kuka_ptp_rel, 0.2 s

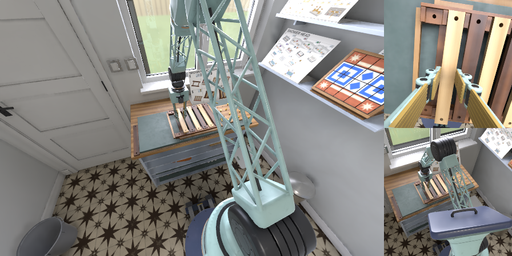R joints -3 43 105 0 34 2, 776 36 74, -4 0 -100, 0 -100 0, 35. Torso joints 160. Camera 56 185 748, 64 -21 -74, -32 -95 0

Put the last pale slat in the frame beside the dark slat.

PTP_REL {A1 0.04, A2 0.14, A3 0.50, A4 0.17, A5 -1.46, A6 -0.19}
GRIP(25.4)
